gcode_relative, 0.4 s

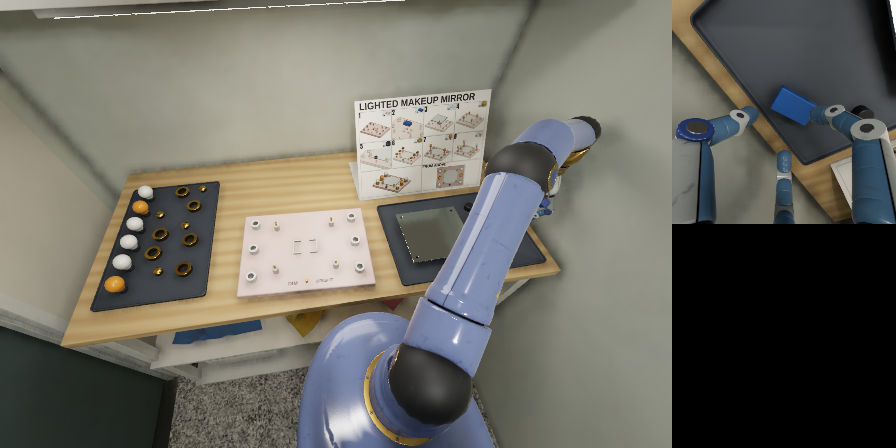R 462 -463 73, 0 0 -100, 87 50 0, 62, tips 0 -39 147, 33 20 146, -33 20 146. Base. Camera 13 140 706, 59 -9 -80, -15 -99 0

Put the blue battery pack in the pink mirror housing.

G91 G1 X-4.5 Y8.9 Z-11.7 A0.0 B0.0 C0.0 S61.8
